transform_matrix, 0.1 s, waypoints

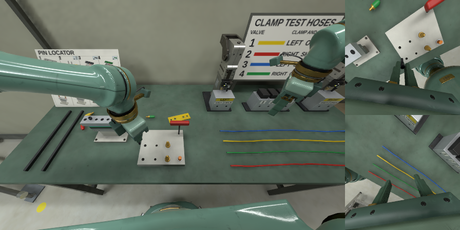R 401 -404 201, 0 -1 -100, 69 -72 0, 61. L 354 96 150, 0 0 -100, -76 -65 0, 12. Base. Camera 149 -7 501, 63 -6 -77, -9 -100 0
right matrix: 0.721 0.693 -0.002 0.401 0.693 -0.721 -0.006 -0.404 -0.006 0.003 -1.000 0.201; gripper: 0.061
left matrix: 0.653 -0.758 0.000 0.354 -0.758 -0.653 0.002 0.096 -0.002 -0.001 -1.000 0.150; gripper: 0.012
base: 0.000 0.000 0.000

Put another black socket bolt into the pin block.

right matrix: 0.722 0.692 -0.001 0.401 0.692 -0.722 -0.006 -0.404 -0.005 0.003 -1.000 0.201
left matrix: 0.908 -0.420 -0.001 0.375 -0.420 -0.908 0.000 0.123 -0.001 0.000 -1.000 0.160; gripper: 0.000
